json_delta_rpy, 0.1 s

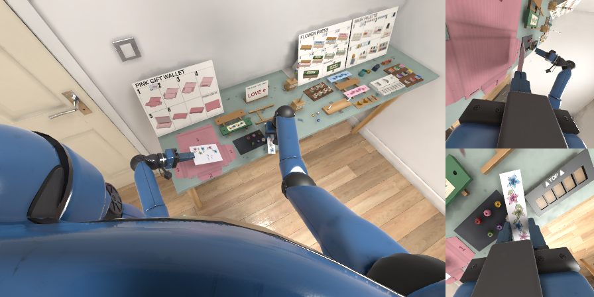R 649 -119 61, 17 4 -99, 20 -98 0, 37. L 424 245 97, 53 -76 -37, 21 -31 93, 1. Base. Head 13 61. Camera 93 17 844, 47 11 -87, 22 -97 0

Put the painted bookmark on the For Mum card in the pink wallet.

{"right": {"grip": 0.37}, "left": {"grip": 0.00}, "base": {"forward": -1.7, "left": 3.3, "turn_left": -0.2}}
